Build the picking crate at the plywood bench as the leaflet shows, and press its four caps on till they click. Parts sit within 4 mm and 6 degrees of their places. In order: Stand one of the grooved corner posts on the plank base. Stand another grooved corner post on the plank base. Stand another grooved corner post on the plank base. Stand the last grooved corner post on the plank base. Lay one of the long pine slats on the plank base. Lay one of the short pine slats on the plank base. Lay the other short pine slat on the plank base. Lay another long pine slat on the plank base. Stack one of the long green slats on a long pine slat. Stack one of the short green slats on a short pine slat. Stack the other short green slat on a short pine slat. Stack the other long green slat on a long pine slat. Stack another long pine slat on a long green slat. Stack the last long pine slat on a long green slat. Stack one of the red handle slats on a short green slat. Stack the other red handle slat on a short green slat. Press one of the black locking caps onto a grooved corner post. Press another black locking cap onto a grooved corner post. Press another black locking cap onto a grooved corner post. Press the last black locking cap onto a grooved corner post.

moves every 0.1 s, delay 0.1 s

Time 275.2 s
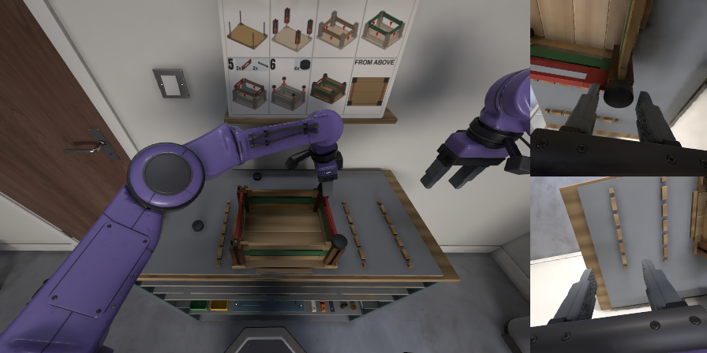C547 R603590322500600499400500501059e628563248 L544616343526597500501500600048e461555294

L500499499
L500497500
L500493500
L500487500
L499483499
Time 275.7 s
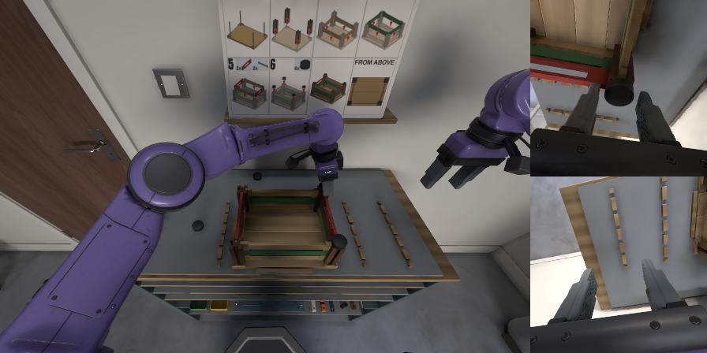C547 R603590322500600499400500501059e628563248 L544615343526597500501500600048e462554294

L500481499e499497498
L499482499
L499486500
L499491500
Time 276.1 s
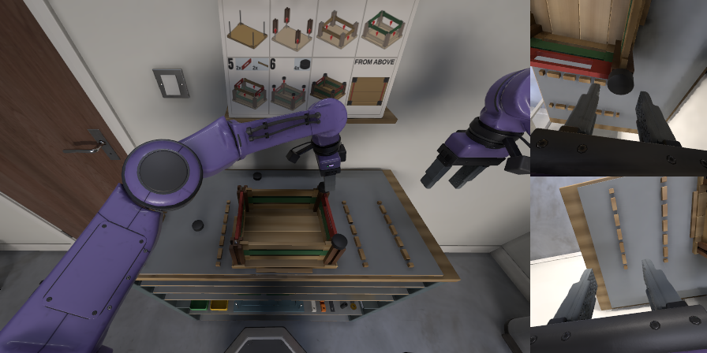C547 R603590322500600499400500501059e628563248 L544608342526597500501500600048e461552293

hold
hold
hold
hold
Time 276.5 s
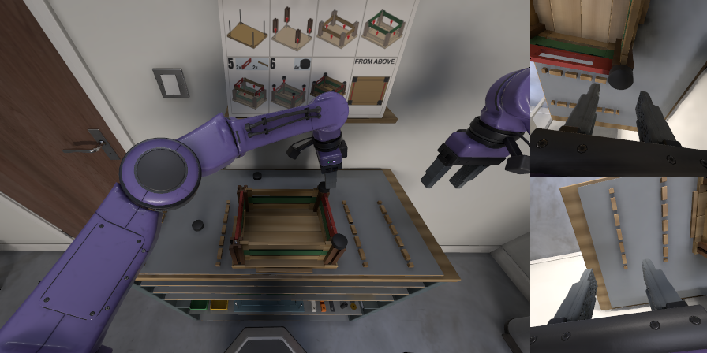C547 R603590322500600499400500501059e628563248 L544607342526597500501500600048e461552293

L497500499
L493500499
L486500498500500501500
L479500497
L470500495500500502500
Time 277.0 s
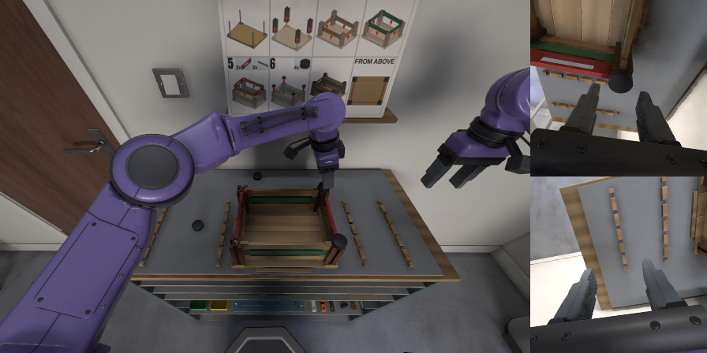C547 R603590322500600499400500501059e628563248 L540607342525597500501500600048e457550293

L463499494500500502500
L454499492499500503500
L447499492499500503500
L440500490499500504500e448483496
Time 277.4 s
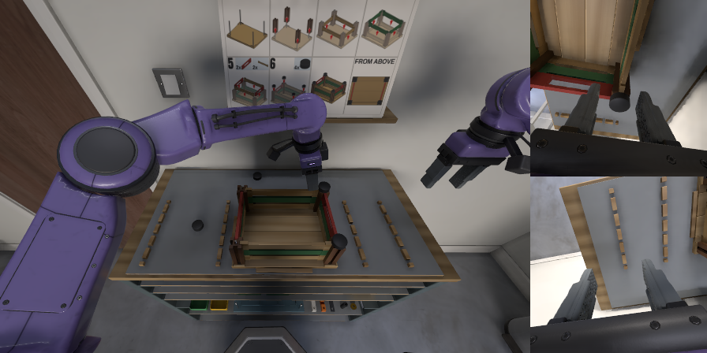C547 R603590322500600499400500501059e628563248 L526607340523597500501499600048e444543293

L436500489499500504504e446485493
L434501488500500505500e445487490
L433501488499500505497
L433502488499500505500
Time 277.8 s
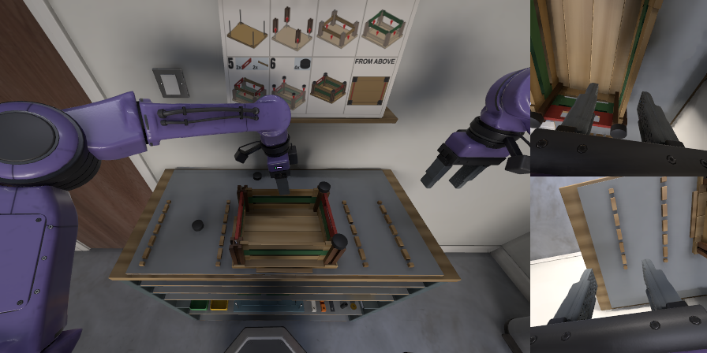C547 R603590322500600499400500501059e628563248 L502607335518598500501499600049e426538290

L432504488499500505500
L432507487499501505500e450498480
L432508488500501505500e451501479
L432509488500500506500e452504477
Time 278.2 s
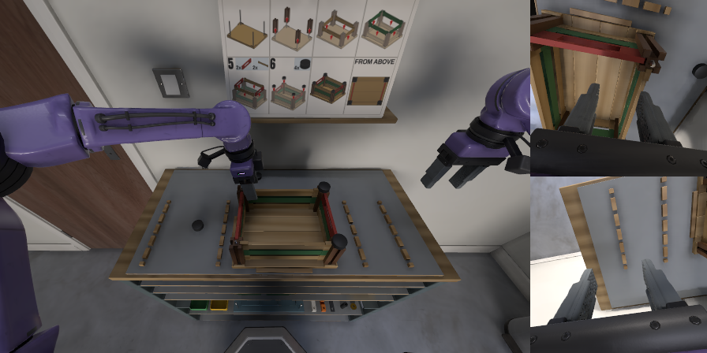C547 R603590322500600499400500501059e628563248 L483608332514599500501500600049e408537284

L432510489499500506500
L435513490499500506504
L439516492499500505500
L447519493500500505500
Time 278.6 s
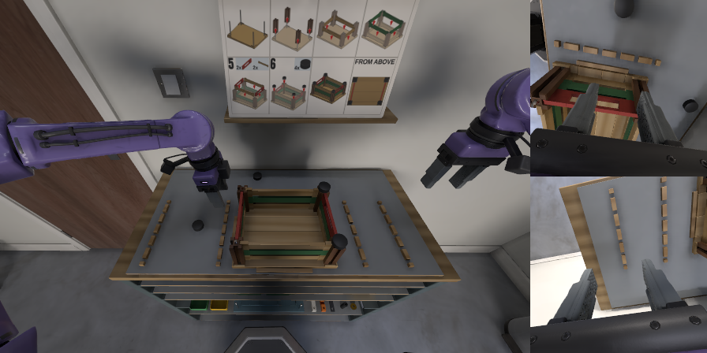C547 R603590322500600499400500501059e628563248 L461612329508600500501500600053e394539276

L455522495500500504497e474514486
L466525496500500504500e481515492
L474529498499500504500
L480534499
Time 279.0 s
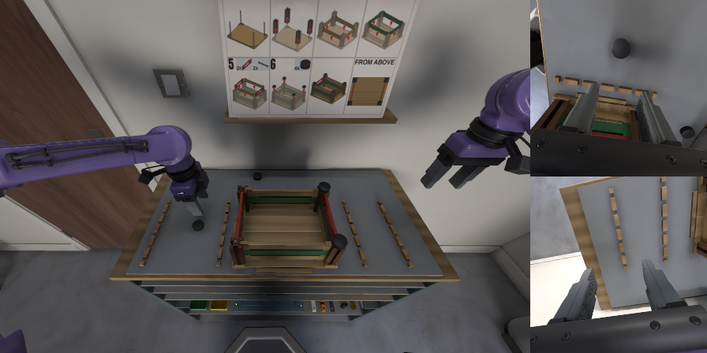C547 R603590322500600499400500501059e628563248 L448622327504600500501500600050e386544272

L482540499500500503500
L484542498500500503500
L486542498e496516507
L489537499500500502500e497516507
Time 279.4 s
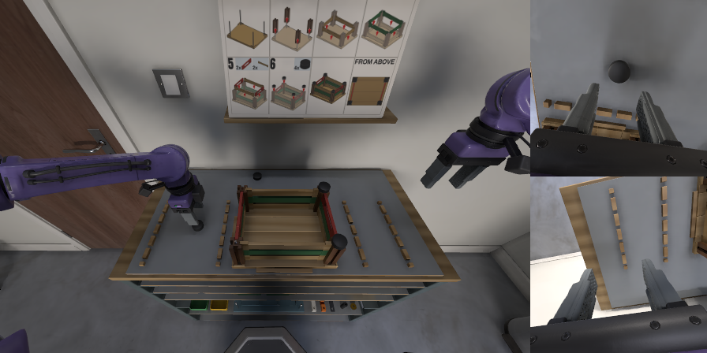C547 R603590322500600499400500501059e628563248 L443634327501600499501501600050e385549274

L494532499
L497526499
L500520499
L501515499
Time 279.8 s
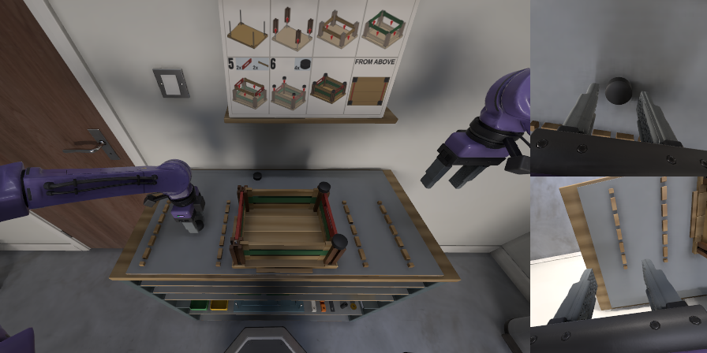C547 R603590322500600499400500501059e628563248 L441644326500600499501501600050e385552276

L501511500
L500507500
hold
hold
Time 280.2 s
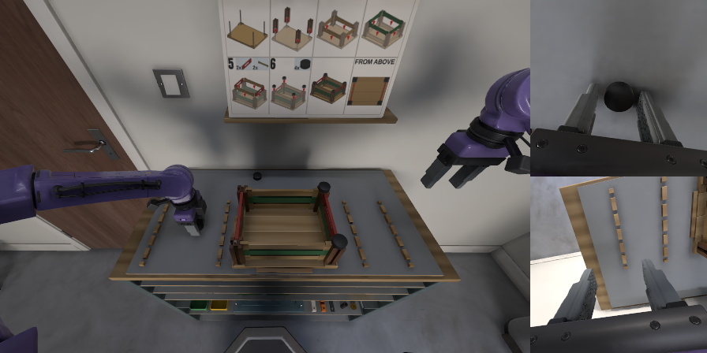C547 R603590322500600499400500501059e628563248 L441647326500600500501500600050e385553277

hold
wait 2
L499501500500500500494
L499502500500500500488
hold
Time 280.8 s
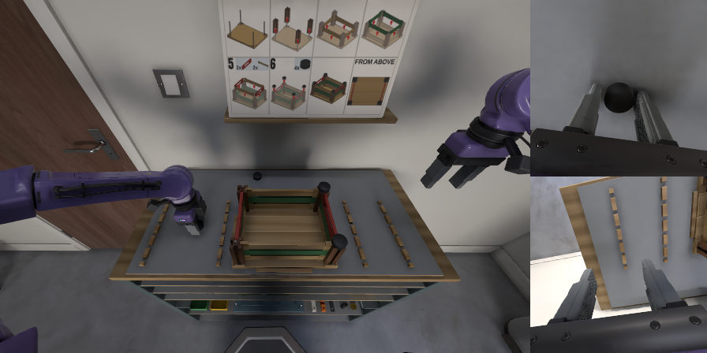C547 R603590322500600499400500501059e628563248 L441647326500600500501500600038e385554277

hold
L500501500
L500500500500500500462
hold
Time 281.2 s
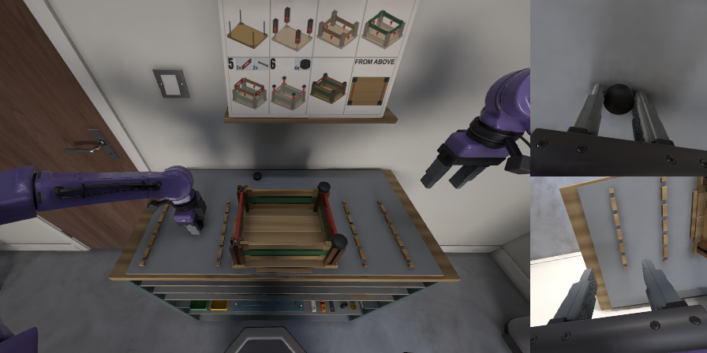C547 R603590322500600499400500501059e628563248 L441647326500600500501500600034e385554277

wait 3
L500500500
hold
hold
L499497500
L499493500
L499486500
L500478500
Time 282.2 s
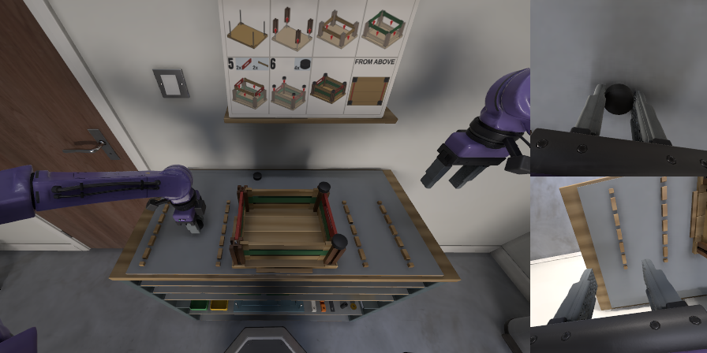C547 R603590322500600499400500501059e628563248 L441646326500600500501500600034e385553276

L501469499e497490490
L503463497e497488489
L508457492e498484488
L514453486e501480487
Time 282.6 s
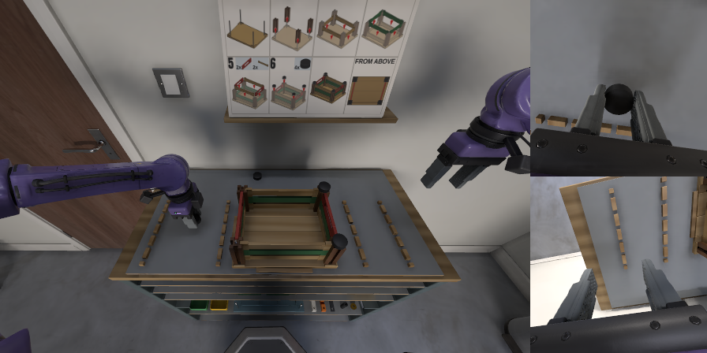C547 R603590322500600499400500501059e628563248 L442634326500600500501500600034e384549273

L520450481
L524448477
L529452474
L534459472
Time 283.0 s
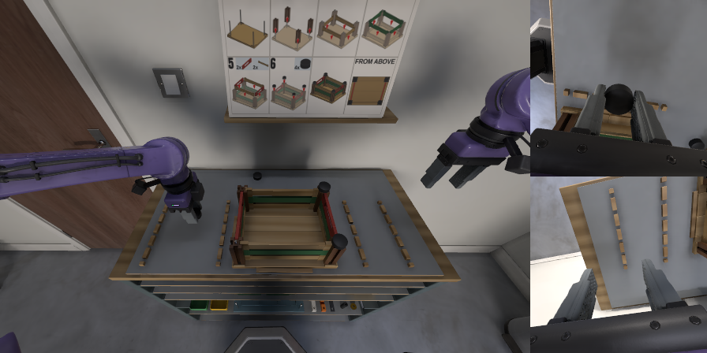C547 R603590322500600499400500501059e628563248 L449617319500600500501500600034e386540268

L539469471e519476498
L544478471e522478503
L546487470e525480506
L546493470e528481508
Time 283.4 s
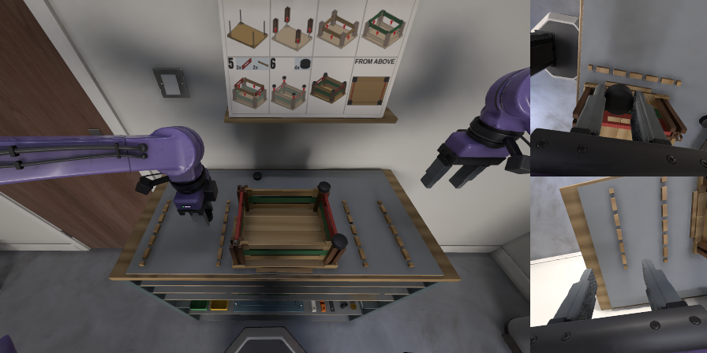C547 R603590322500600499400500501059e628563248 L463608309500600500501500600034e393532268

L541498472
L536501476
L528504482
L521507487
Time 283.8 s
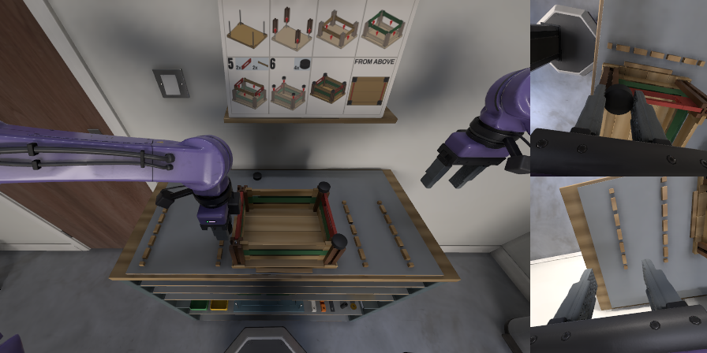C547 R603590322500600499400500501059e628563248 L475608301500600500501500600034e402527270

L513511492
L507513495
L503513498
L501510499
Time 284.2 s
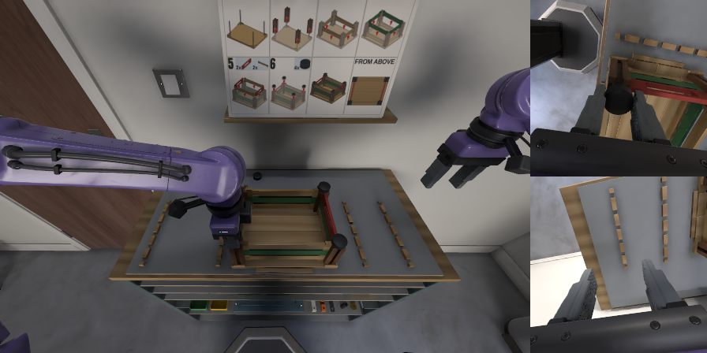C547 R603590322500600499400500500059e628563248 L479612299500600499501501600034e405527272

L501506500
L500503500
hold
hold
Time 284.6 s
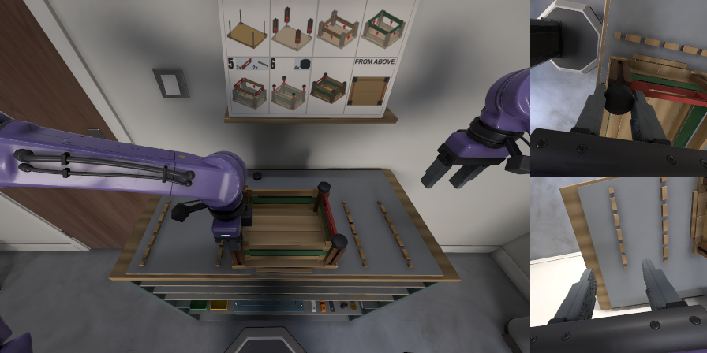C547 R603590322500600499400500501059e628563248 L479614299500600500501500600034e405527273

hold
L499501500
hold
L499503500
L499503500
L500505500
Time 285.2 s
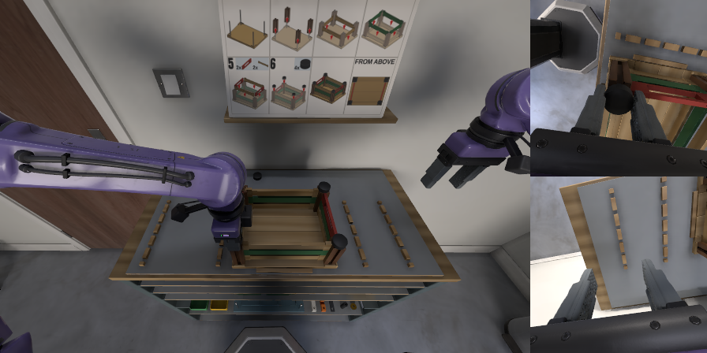C547 R603590322500600499400500501059e628563248 L479614299500600499501501600034e405527273

L500505500
L500506500
L500506500
L500506500
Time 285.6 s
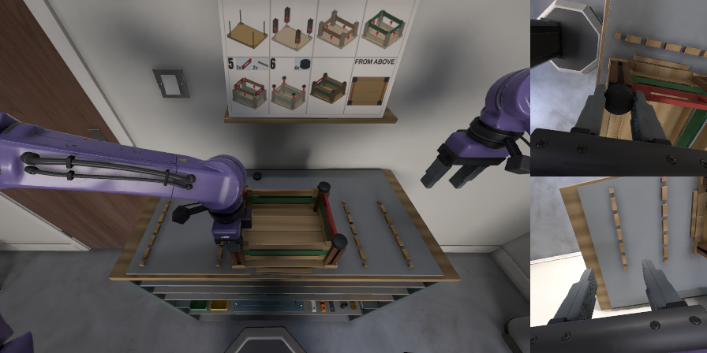C547 R603590322500600499400500501059e628563248 L479616299500600500501500600034e406528274

L500505500
hold
hold
hold
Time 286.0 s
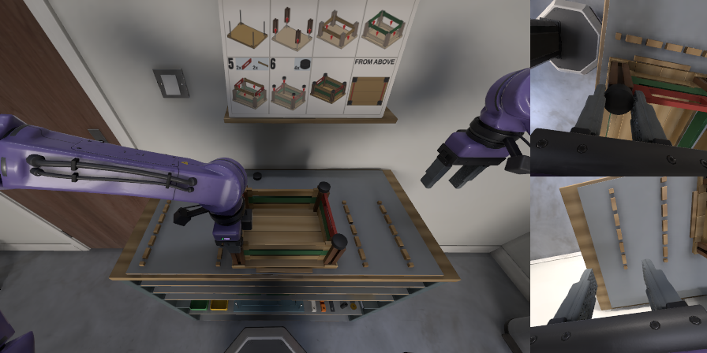C547 R603590322500600499400500501059e628563248 L479617299500600500501500600034e406528275

L500503500
L500504500
L499505500e498504504
L499507500
L499508500
L499508501
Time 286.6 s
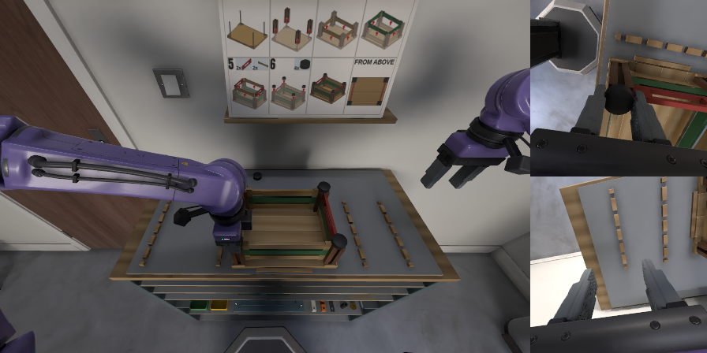C547 R603590322500600499400500501059e628563248 L479617299500600500501500600034e405529275

L499510501
hold
L499511501
hold
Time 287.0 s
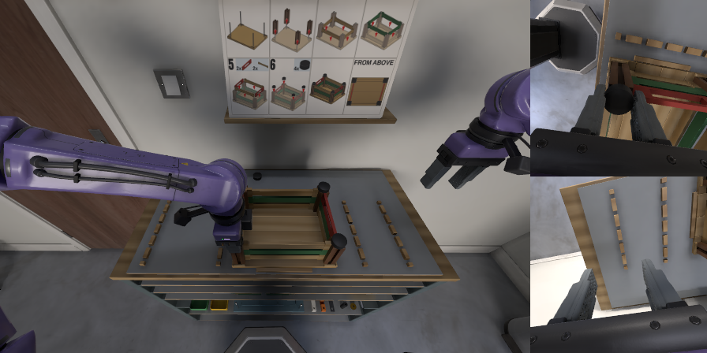C547 R603590323500600499400500501059e628563249 L479618299500600500501500600034e405529276

L499512501
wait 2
L499509501
L499507501
L499504501
L499502501
L499500501
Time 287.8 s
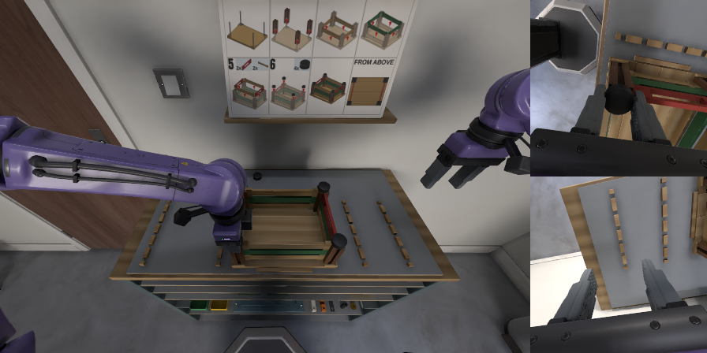C547 R603590322500600499400500501059e628563248 L479617299500600500501500600034e405529275

L499499501
L499498501
R499500501
L499497501
